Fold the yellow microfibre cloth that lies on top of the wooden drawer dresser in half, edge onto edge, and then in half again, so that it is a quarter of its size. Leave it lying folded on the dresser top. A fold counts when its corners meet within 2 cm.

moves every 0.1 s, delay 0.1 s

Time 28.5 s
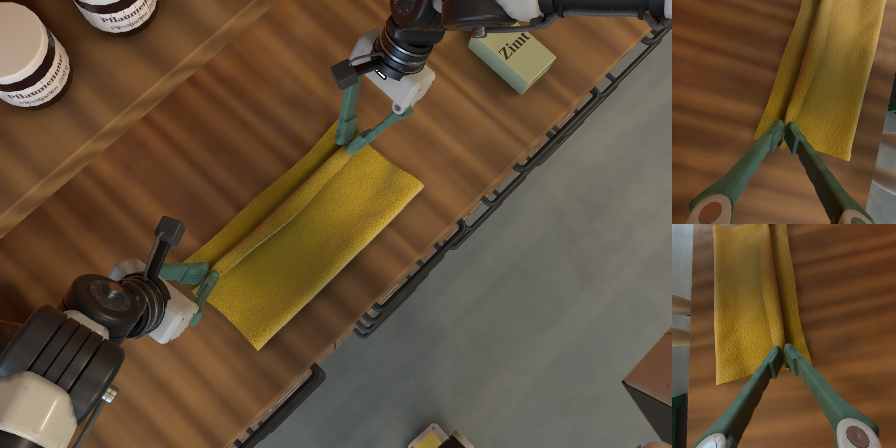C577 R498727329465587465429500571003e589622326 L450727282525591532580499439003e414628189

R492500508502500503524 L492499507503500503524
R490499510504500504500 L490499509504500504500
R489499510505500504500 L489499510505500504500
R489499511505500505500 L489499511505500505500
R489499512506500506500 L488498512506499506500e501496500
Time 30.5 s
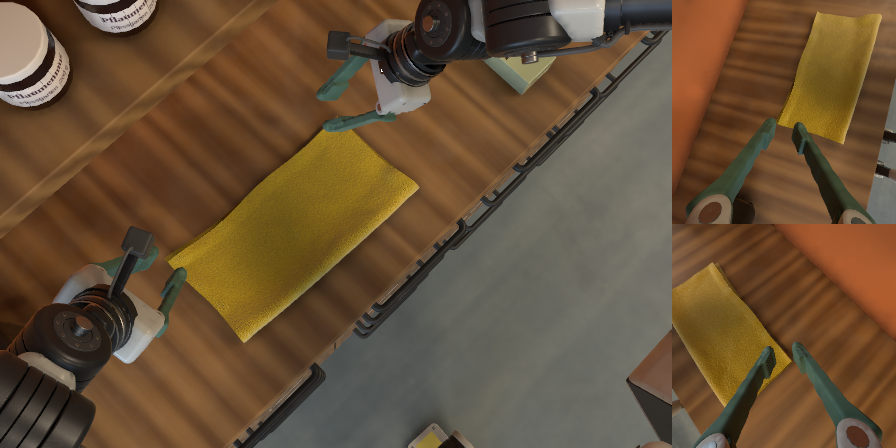C577 R492712336448585501483489598027e603618324 L441705281512588546578520441027e413613176

R505502495498517499500 L504493489
R505503495497518499500 L504494489
R506504495497518499500 L504494489
R506506495497518499500 L505494489
R506507495497518499500 L505495489
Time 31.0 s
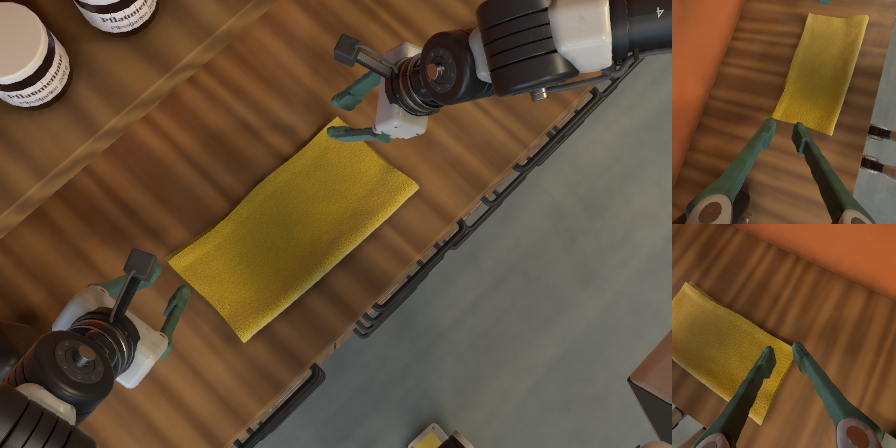C577 R495714333451586514517494598027e602616324 L443702275512588545578520441027e412611171

R506508495498518499500 L504495489
R506508495498518498500 L505495489
R506509494497518498500e483498500 L506496490
R506510495497518499500e485505503 L506497490e501494493
R507512495497517499500e486511505 L506498491
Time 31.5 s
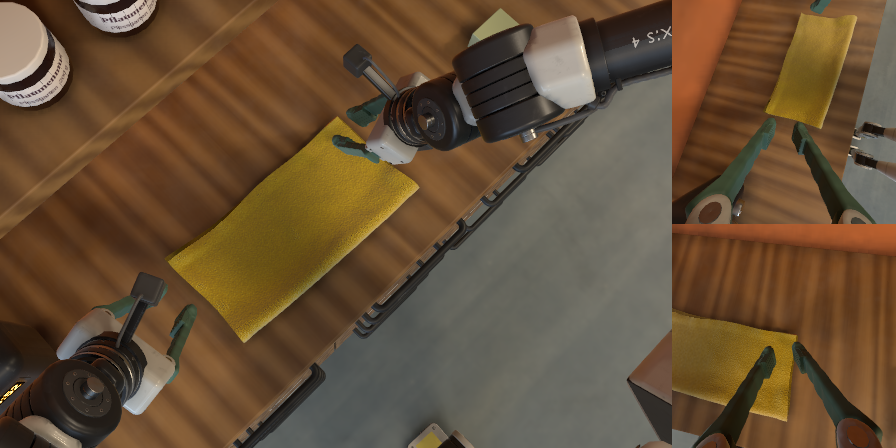C577 R499718330460588525549498587027e594614323 L446699269512588545578520441027e411609167

R506512495498515499500e485512505 L506498492
R505510496498513499500e487510504 L505500493
R504507497499510500500e489507502 L503500494
R502504498500505500500e495503501
Re497501500 L501500499
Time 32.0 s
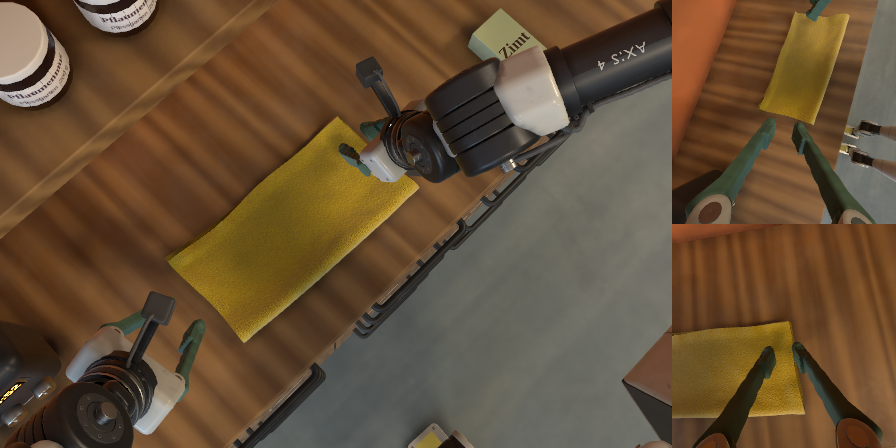C577 R502724328468590531570500571027e588619325 L449698265512588545578520441027e411607164

hold
hold
hold
R503503497499501500500
R506505494499503500500
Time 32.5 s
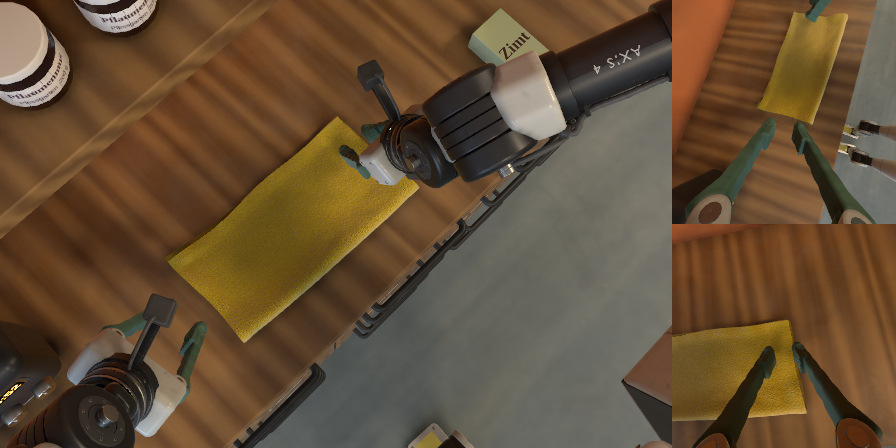C577 R502724328469590531571500571027e587620325 L449698265512588545578520441027e411607164

R507508493500503500500
R505509495500503500500
R502509497
R500506499
hold
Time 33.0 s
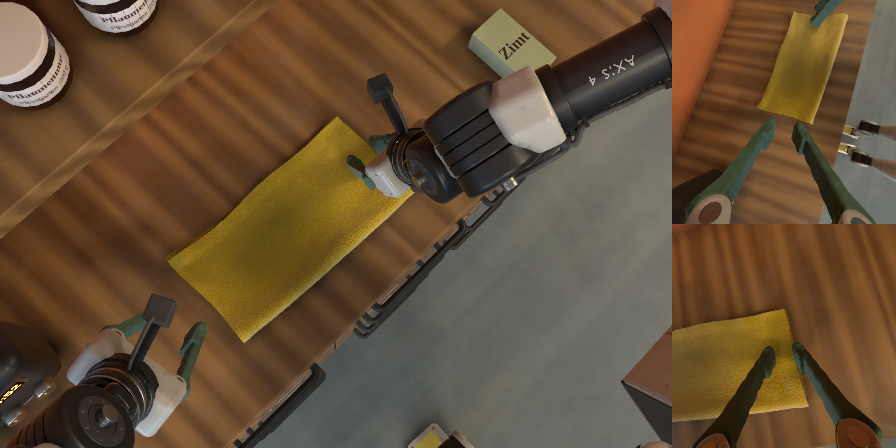C577 R504728325470590532574501567027e585621326 L449698265512588545578520441027e411607164

hold
R500501500
R500502500500500500490
R499502499
R498502498500500500490
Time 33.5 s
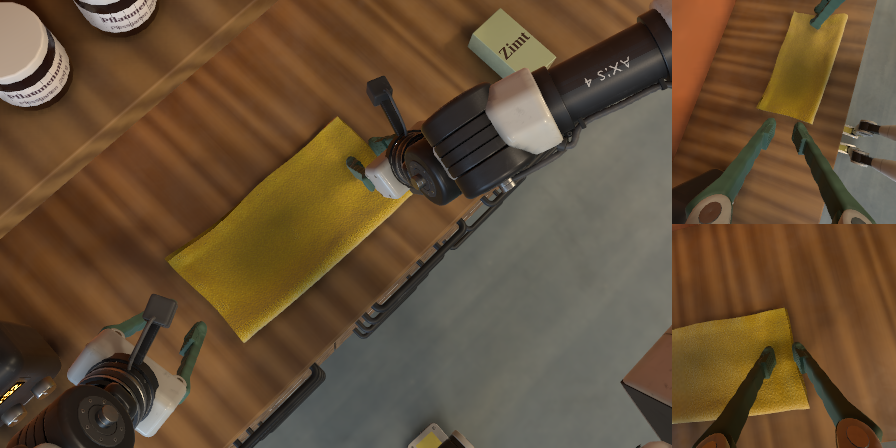C577 R504729325470590532574501567025e585621326 L449698264512588545578520441027e411607164

R498502498500500500490
R498502498500500500492
R498502498500500500495
R497503498
R497503498
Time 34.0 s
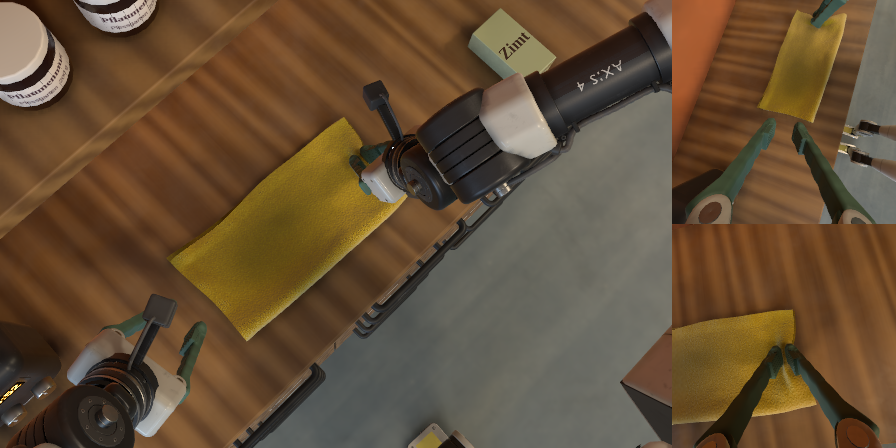C577 R503730324470590532574501567005e583621326 L449698264512588545578520441027e411607164

R498502497
hold
R499502499500500499490
hold
R499502500500500500500
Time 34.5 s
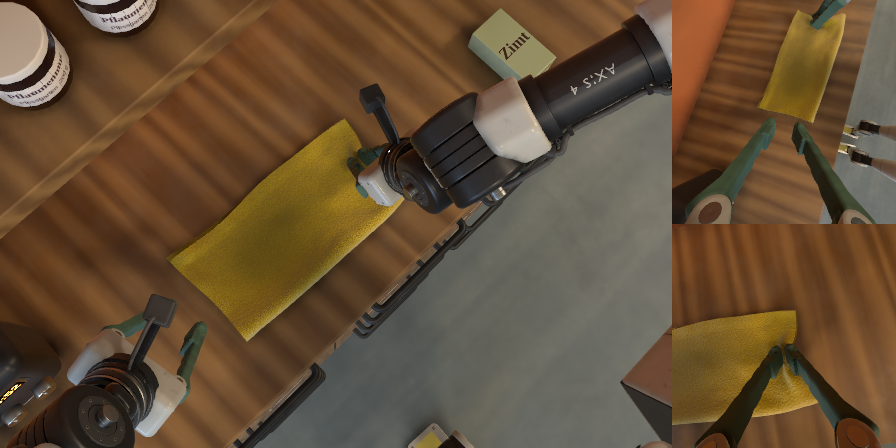C577 R502730323471590532574500567004e581621325 L449698264512588545578520441027e411607164

hold
R501499501
R504493504e512507504
R508485508e522510506
R515478513e529501502
